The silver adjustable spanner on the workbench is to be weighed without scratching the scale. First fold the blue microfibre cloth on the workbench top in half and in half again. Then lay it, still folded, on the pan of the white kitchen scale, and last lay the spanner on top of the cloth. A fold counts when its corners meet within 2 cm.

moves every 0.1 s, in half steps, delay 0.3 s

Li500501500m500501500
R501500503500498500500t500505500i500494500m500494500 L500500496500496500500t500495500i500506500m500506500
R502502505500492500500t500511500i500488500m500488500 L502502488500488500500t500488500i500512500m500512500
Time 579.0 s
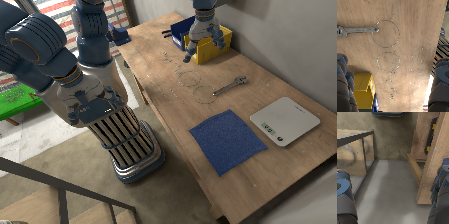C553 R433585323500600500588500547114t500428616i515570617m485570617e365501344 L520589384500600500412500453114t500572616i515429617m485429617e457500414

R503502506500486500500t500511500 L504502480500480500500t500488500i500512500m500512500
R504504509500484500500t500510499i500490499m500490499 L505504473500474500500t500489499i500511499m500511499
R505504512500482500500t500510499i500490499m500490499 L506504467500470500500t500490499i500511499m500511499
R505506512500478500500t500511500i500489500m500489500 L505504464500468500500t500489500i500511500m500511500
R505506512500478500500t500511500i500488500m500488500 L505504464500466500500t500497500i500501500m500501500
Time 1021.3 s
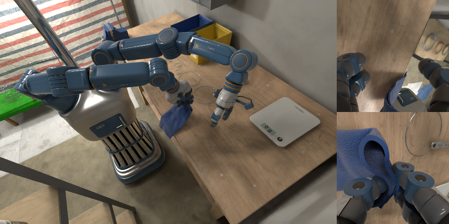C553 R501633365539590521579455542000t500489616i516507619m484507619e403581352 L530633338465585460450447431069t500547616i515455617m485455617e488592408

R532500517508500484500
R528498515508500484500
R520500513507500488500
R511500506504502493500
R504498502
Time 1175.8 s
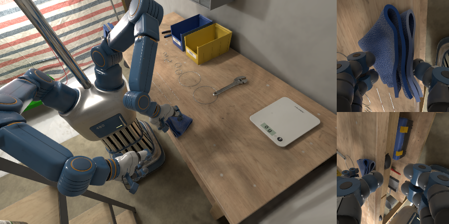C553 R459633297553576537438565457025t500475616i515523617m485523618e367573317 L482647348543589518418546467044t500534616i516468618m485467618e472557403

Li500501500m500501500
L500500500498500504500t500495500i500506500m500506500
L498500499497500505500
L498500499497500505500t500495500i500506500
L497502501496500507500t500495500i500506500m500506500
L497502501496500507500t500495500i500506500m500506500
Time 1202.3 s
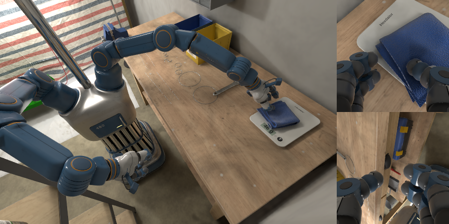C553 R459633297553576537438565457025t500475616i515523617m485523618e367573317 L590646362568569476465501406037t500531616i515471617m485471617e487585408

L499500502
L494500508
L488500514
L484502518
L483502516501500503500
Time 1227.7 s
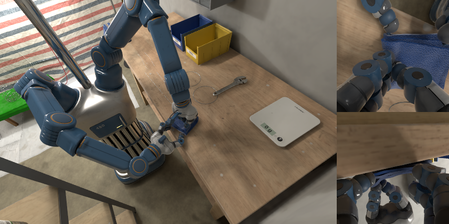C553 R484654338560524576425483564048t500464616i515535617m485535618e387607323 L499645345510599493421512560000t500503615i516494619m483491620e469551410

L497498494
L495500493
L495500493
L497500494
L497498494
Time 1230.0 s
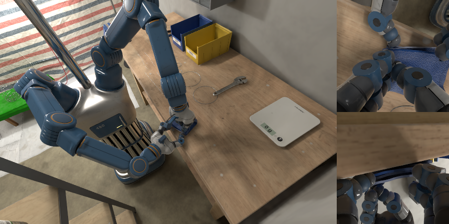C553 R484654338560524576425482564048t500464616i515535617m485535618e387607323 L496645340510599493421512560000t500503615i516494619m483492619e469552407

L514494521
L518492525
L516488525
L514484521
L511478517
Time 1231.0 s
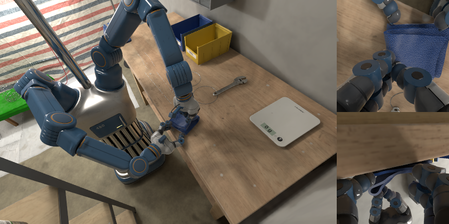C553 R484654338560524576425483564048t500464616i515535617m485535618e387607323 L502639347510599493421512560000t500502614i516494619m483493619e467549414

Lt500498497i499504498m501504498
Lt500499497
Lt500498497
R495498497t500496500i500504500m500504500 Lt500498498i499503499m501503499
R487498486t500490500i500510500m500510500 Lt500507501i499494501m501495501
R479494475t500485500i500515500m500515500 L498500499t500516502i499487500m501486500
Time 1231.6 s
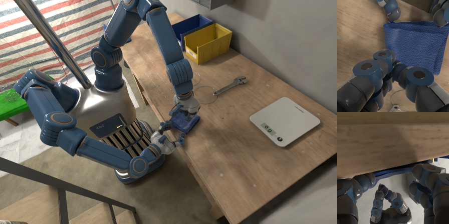C553 R484654338560524576425482564048t500464616i515535617m485535618e387607323 L502638348510599493421512560000t500504614i517495618m483494618e467548414

R475490471503502504500t500482500i500518500m500518500 L497502496502500501500t500522502i499479500m501480500
R475486471507504508500 L497504494503502504500t500518501
R481478476511506513500m500509499 L498508487503504506500t500514500m501485500
R485472481514506516500 L495512484505504507500t500508500i499490499m501491499
R488468485513506518500 L496512482507502508500
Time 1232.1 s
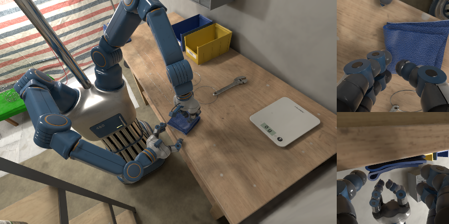C553 R479652332561524576427479565081t500447616i515551618m485551618e383605319 L501639347508599494421510561016t500521616i516483618m484481618e468549413

R489472490514506516500e504458509 L495512484507502508500
R492478494511506513500e522452523 L496510486505502507500
R498482495507504508500e517468520 L497506492504502505500m500499500
R499490497503502504500e509486509 Li500499500
hold
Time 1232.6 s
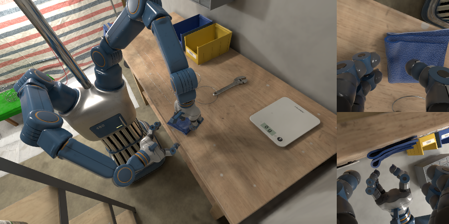C553 R475645328562523575436460566089t500444616i515555617m485555617e383595320 L500642342501600499423501563033t500529616i515474617m485473617e472555407

hold
hold
R500500500
hold
L500508500502500505500
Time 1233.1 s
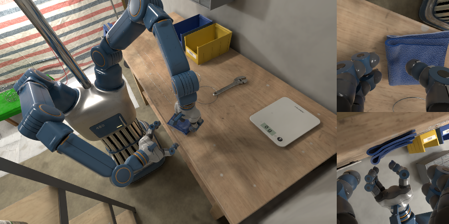C553 R476644327562524575437459566089t500444616i515555617m485555617e384593321 L500642342500600500423500564034t500529616i515473617m485473617e472556406

L500520500506500510500
L500528500508500511500
L498530499509500509500
L497526501506500505500e515530492
L499520502
L501512503
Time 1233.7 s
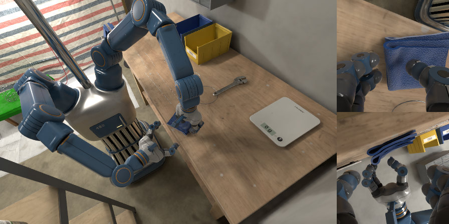C553 R476644327562524575437459566089t500444616i515555617m485555617e384593321 L500647342493600505423492563034t500529616i515473617m485473617e475561403

hold
hold
hold
L500500500498500499500
L500502500
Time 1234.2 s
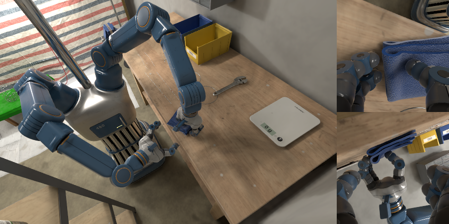C553 R475644327562524575437459566089t500444616i515555617m485555617e384593321 L500651342492599507423489563034t500529616i515473617m485473617e476564403

L500502500496500498500
hold
L499500502499500497500
hold
Lt500499500
hold
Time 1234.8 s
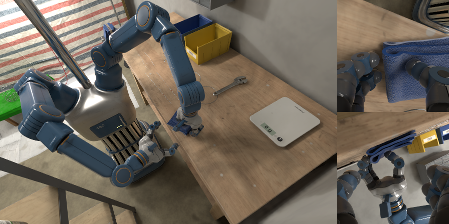C553 R475644327562524575437459566089t500444616i515555617m485555617e384593321 L500651342493600505423491563034t500529616i515473617m485473617e476564403

Lt500497500i500503500m500503500
L499500502t500495500i500505500m500505500
L496500503497500496500
L495498504492500489500t500495500i500505500m500505500
L495496506484500483500
L494494508481500476500t500495498i500504499m500504499
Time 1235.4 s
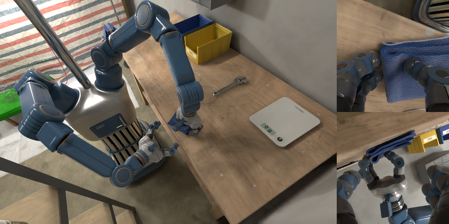C553 R476644327562524575437459566089t500444616i515555617m485555617e384593321 L500651342495600504423493564027t500526616i515476617m485476617e476563404

L492494507479500475500t500490495i500508496m500508496
L494496503486502484500t500487493i500511495m500511495
L497498501
Lt500494497
Lt500498500i500502499m500503499
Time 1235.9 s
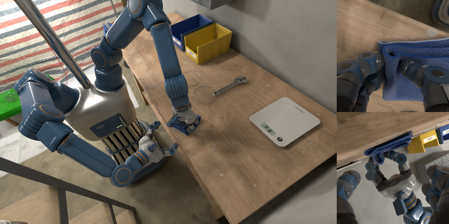C553 R475644327562524575437459566089t500444616i515555617m485555617e384593321 L498650344513599489424517563010t500517613i515483615m485483615e471553410

Lt500500501i500500501m500500501
L499496502496500503500t500498500i500502500m500502500
L502492501492500507500t500497499i500503499m500503499
L504488502487500511500t500496498i500504498m500504498
L505486503485500512500t500496498m500504498
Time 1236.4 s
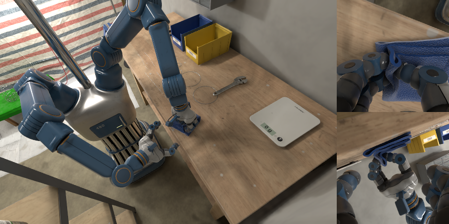C553 R475644327562524575437459566089t500444616i515555617m485555617e384593321 L498650343512599488424517563002t500512611i515487614m485487614e471553411

L506484505481500515500i501504498
L506482505480500517500e518514548
L508482506479500518500t500496498e522524552
L508484506479500518500i500504498m499504498e523530555
L508486506480500517500e524536553
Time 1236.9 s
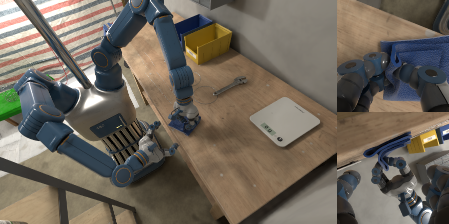C553 R475644327562524575437459566089t500444616i515555617m485555617e384593321 L500646344500596473422517561000t500511611i515489614m485488614e473554420

L508486506481500515500e522538552
L508488506484500514500e521538545
L508490506486500513500t500496498m500504498e517534536
L505492503489500508500e510522523
Li500505498
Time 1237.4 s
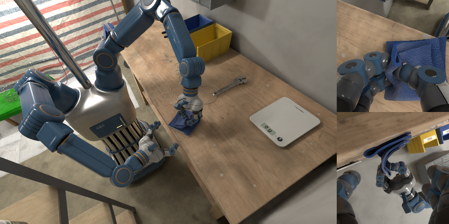C553 R475644327562524575437459566089t500444616i515555617m485555617e384593321 L502642346486589457420515558000t500511611i515489614m484489614e479563434

Lm500505498
hold
Lt500495497
R507500513 Li500505497
R516502529
R525502543
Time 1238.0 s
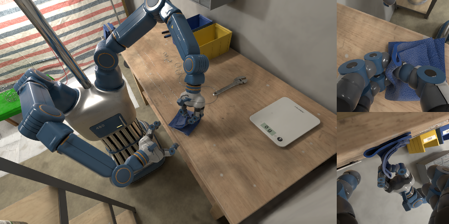C553 R475644327562524575437459566089t500444616i515555617m485555617e384593321 L503641346483586453419515557000t500511612i515489615m484489614e481566437

R528502549
R528502546
R526502541
R523502534
R519500528
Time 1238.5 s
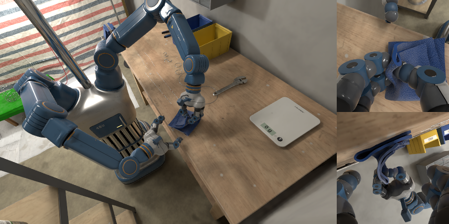C553 R481645336562524575437459566089t500444616i515555617m485555617e387592325 L503641346483586453419515557000t500511612i515489615m484489614e481566437

R517500527
R516500525
R514500525
R511500526
R502498526
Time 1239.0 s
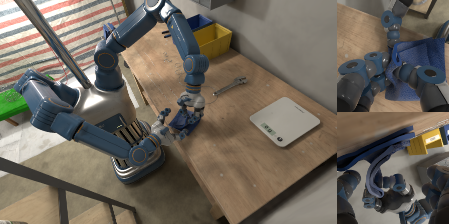C553 R487645345562524575437459566089t500444616i515555617m485555617e391593328 L503641346483586453419515557000t500511612i515489615m484489614e481566437

R491496522
R484494518
R483492516
R486490513
R488490510
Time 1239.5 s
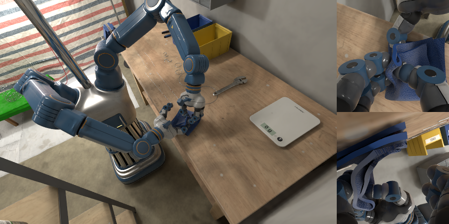C553 R488645351562524575437459566089t500444616i515555617m485555617e391589329 L503641346483586453419515557000t500511612i515489615m484489614e481566437

R489494508
R495496504
hold
hold
hold
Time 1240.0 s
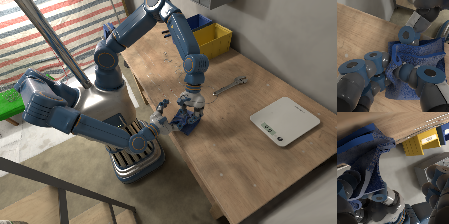C553 R484643354562524575437459566089t500443616i515555617m485555617e389586328 L503641346483586453419515557000t500511612i515489615m484489614e481566437

L500500496506500497500
L501500489511500492500e500494479
L503498486509500491500e501498480
L502498488506500492500e500500482
L500498496505500496500
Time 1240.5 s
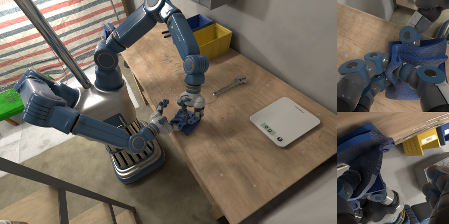C553 R484643354562524575437459566089t500443616i515555617m485555617e389586328 L503641345485588455420515558000t500511612i515489615m484489614e481565435

hold
L500498500
hold
hold
hold
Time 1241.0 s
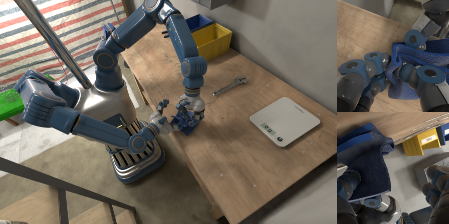C553 R484643354562524575437459566089t500443616i515555617m485555617e389586328 L503641343489591459420516558000t500511612i515489615m484489614e480565432

L499502502
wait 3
L501498498t500497498i500503498m500503498
Lt500506502i500494501m500494501e506508501
L501498498t500517504i500484503m500484503
L503496499t500521504i500481503m501481503e507512504
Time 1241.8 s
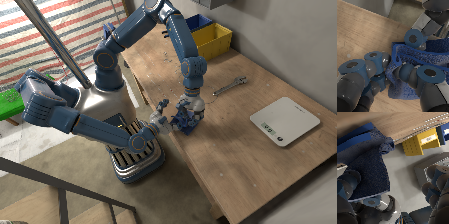C553 R484643354562524575437459566089t500443616i515555617m485555617e389586328 L503641343488591459420516558000t500511612i515489615m484489614e481566432

L501496498t500518503i500484502m501484502e507516504
Rt500499500 L501498498t500514501e505514503
L501498498t500511501e506512501
L500498500502500501500t500510501e506510501
Rt500497499 L500498500t500509501i500499500e504506497
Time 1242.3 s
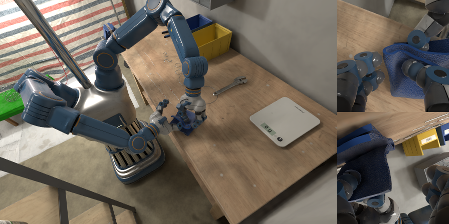C553 R484643354562524575437458566088t500445616i515555617m485555617e389586328 L504641343489591459420516558031t500527615i515473617m485473617e482569433

Le501504498
L498500499
Rt500497499 L497500501t500505501
Rt500497499
Rt500496500 Lt500504501
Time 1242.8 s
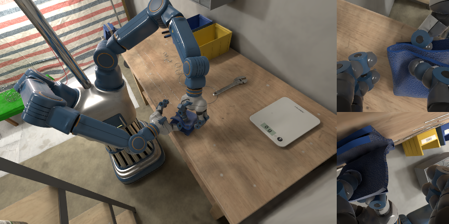C553 R484643354562524575437458566088t500444616i515555617m485555617e389586328 L505640342489591460420516558042t500534615i515470617m485469617e483570433

Lt500503501
L500494504t500503502
L504482509t500502502
L508472511
L510468512t500500501
Rt500502500 L510466515t500497499e498500517
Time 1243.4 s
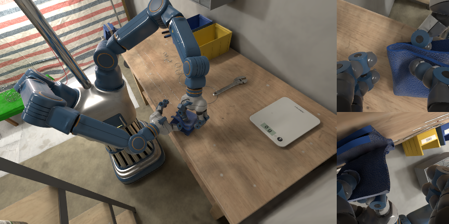C553 R484643354562524575437458566091t500441616i515555617m485555617e389586328 L505639342488591460420515558043t500535616i515470617m485469617e483570434

L510462519t500496499e498502521
L509460521
L507462517
Rt500501500 L503474511e498500512
hold
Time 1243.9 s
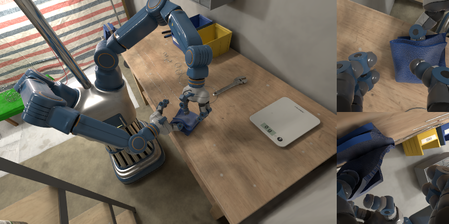C553 R485643354562524575437459566091t500442616i515555617m485555617e389586328 L508630347488591460420515558042t500534616i515470617m485469617e481568438

hold
L500500500
hold
R504498502499508502500t500506500i500494500m500494500 L503498508501498498500t500505500i500495500m500495500
R511500506498522504500t500512500i500489500m500489500 L507496522505496498500
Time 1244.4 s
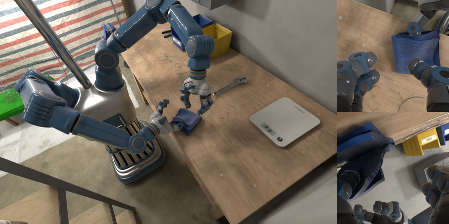C553 R484643354562524575437459566090t500443616i515555617m485555617e389586328 L509625349488591460420515558040t500532616i515470617m485469617e481568440

R511500508498530504500t500512500i500488500m500488500 L510494537510496498500
R512500507498534504500t500512500i500488500m500488500 L514494546512494499500
R513500505499534506500t500512500i500488500m500488500 L519494550513492498500
R512500502500530509500t500504500i500497500m500497500 L520494556515490497500
R511500501503528508500i500499500m500499500 L519494562517490498500
